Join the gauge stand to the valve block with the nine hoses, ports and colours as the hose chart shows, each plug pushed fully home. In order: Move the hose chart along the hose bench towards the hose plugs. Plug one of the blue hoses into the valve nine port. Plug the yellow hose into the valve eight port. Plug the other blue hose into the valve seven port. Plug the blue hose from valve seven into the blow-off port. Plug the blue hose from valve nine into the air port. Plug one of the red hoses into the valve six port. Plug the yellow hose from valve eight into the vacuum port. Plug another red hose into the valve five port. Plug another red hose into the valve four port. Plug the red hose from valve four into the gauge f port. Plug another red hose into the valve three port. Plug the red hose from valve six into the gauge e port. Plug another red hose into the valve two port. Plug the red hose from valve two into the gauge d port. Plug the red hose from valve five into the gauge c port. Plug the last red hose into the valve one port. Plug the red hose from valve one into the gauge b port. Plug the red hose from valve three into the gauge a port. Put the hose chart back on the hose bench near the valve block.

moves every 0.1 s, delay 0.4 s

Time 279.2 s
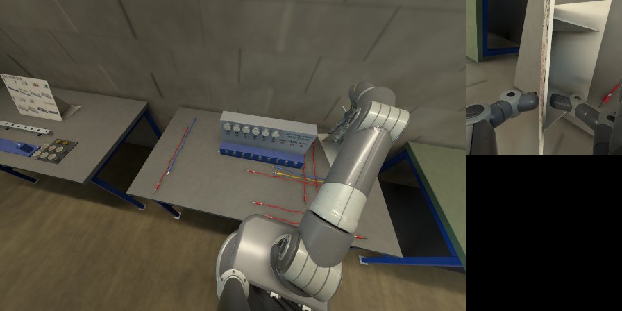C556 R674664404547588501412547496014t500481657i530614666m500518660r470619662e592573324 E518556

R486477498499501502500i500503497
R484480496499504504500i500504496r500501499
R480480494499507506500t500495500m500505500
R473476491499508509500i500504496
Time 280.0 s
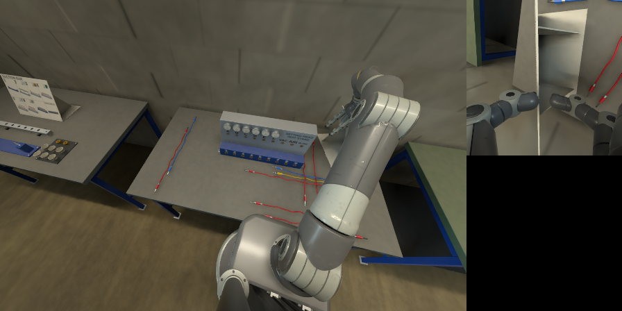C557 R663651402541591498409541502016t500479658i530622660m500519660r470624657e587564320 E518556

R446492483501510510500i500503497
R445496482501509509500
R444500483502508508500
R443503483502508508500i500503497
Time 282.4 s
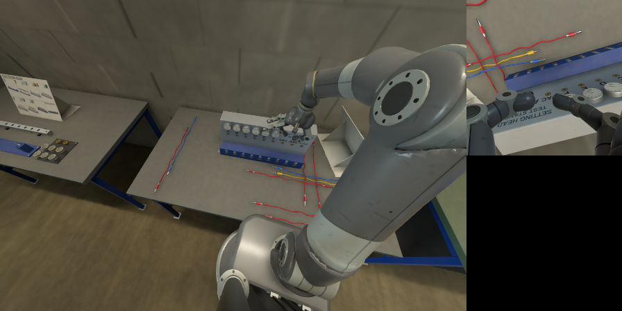C556 R568643373495600503415495552023t500475657i530623659m500522660r470625657e558527286 E518556

B444501496
B441501498
B441501499
B444501500
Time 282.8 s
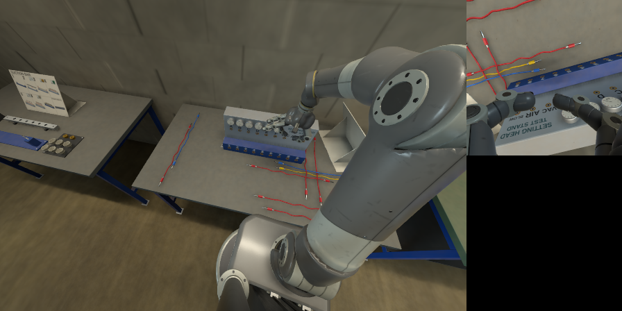C557 R568644373495600502415495552023t500475657i530624657m500522660r470625657e558527288 E518556

B450500501
B460500501
B472500499
B486500499
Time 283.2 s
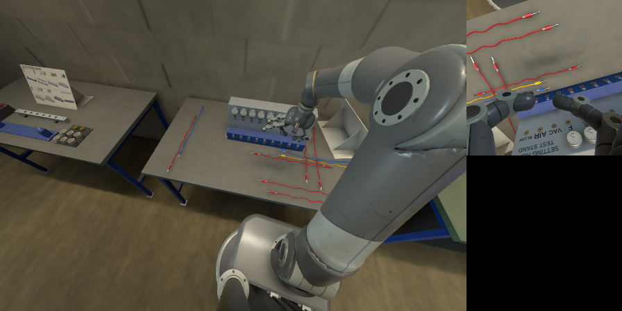C556 R568643373496600503415495552023t500475657i530624657m500522660r470625657e559527289 E518557

B496500503
B500500510
B501500519
B500500527
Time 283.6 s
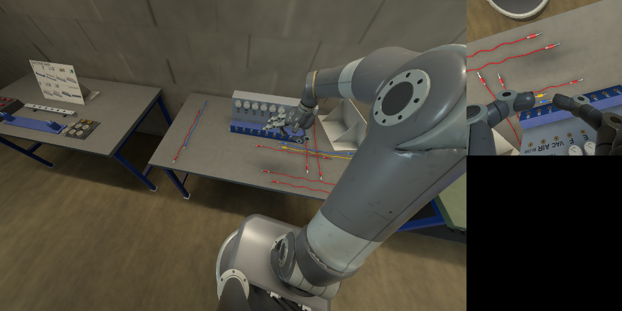C556 R568643374496600503415495552023t500475657i530624657m500522660r470625657e558527287 E518557

R499500500 B500500534
B500500541
R499500500 B500500547
B500500553
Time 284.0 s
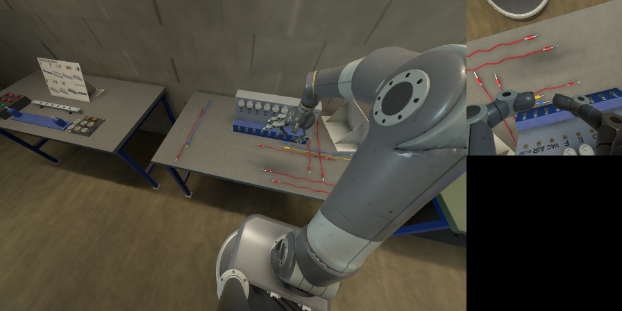C556 R568643373495600503415495552023t500475657i530624657m500522660r470625657e558527286 E518556

B501500559
B501500565
B500500570
R499500500 B500500574
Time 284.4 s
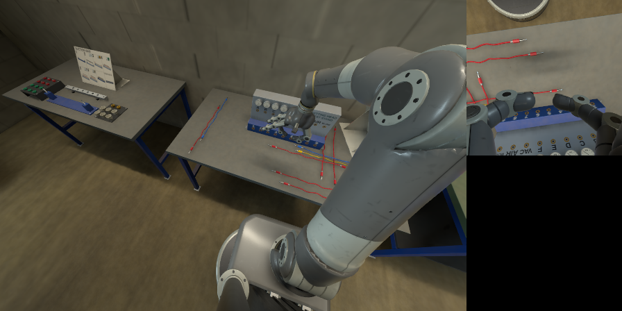C556 R567644373495600503415495552023t500475657i530624657m500522660r470625657e559527285 E518556

B500500576
B500500578
B500500580
B500500581
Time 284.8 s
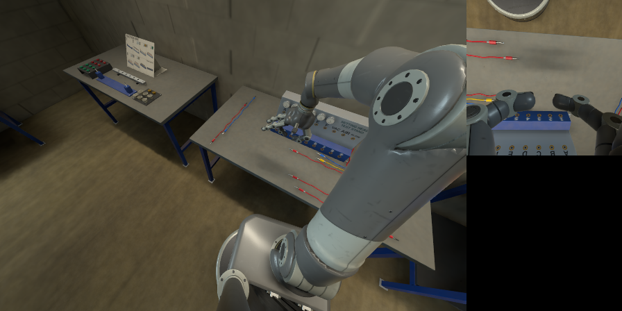C556 R567644373495600503415495552023t500475657i530624657m500522660r470625657e559527285 E518556

B500500581
B500500581
B501500579
B501500576
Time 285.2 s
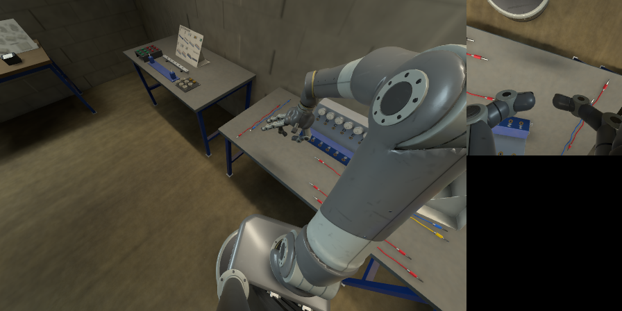C556 R567644373496600503415495552023t500475657i530624657m500522660r470625657e559527285 E518556

B500500573
B500500569
B500500564
B500500558
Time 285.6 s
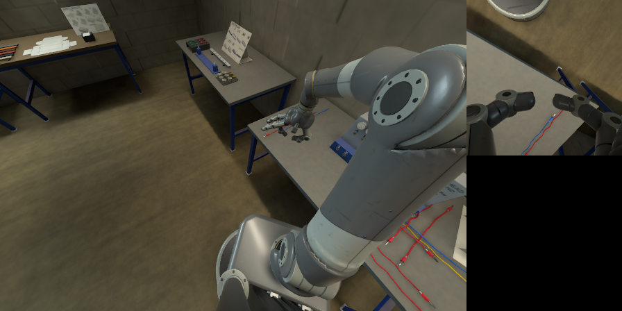C556 R567644373496600503415495552023t500475657i530624657m500522660r470625657e559527285 E518557

B500500552
B500500546
R501499500 B500500538
B500500531
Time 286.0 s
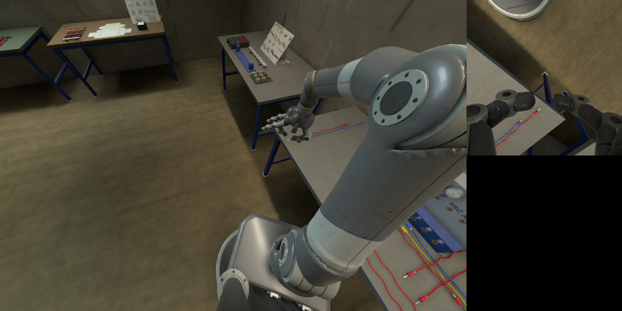C556 R567644373496600503415495552023t500475657i530624657m500522660r470625657e559527285 E518557

B500500523
B500500516
R501500499 B501500508
B505500502
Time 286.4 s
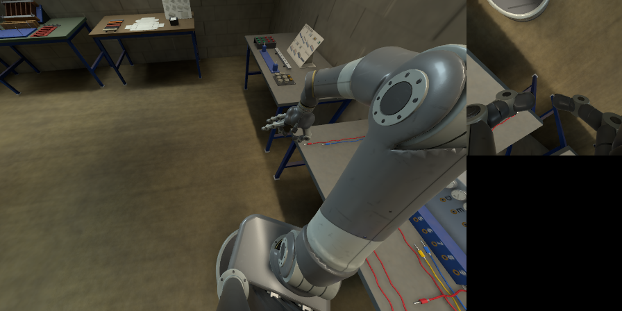C556 R567643373496600503415495552023t500475657i530624657m500522660r470625657e558527286 E518557

B514500499
R501501502 B526500499
B538500500
B548500501
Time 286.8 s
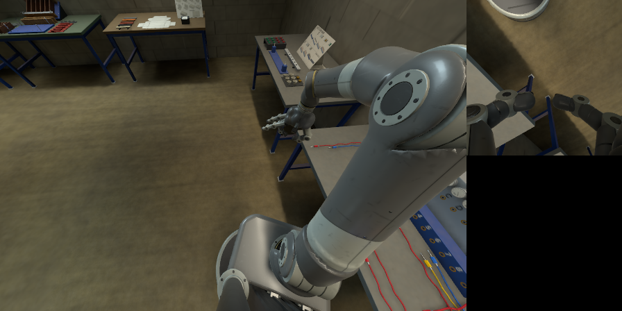C556 R568643373496600503415495552023t500475657i530624657m500522660r470625657e558527286 E518557

B556500501
B561500501
B562500501
B561500501
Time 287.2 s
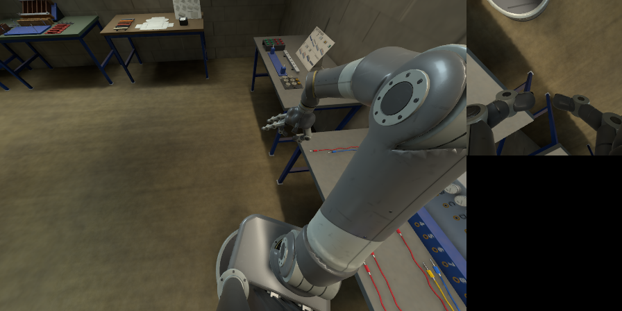C556 R568643374496600503415495552023t500475657i530624657m500522660r470625657e557527283 E518557

B558500501
B552500501
B543500500
B533500500
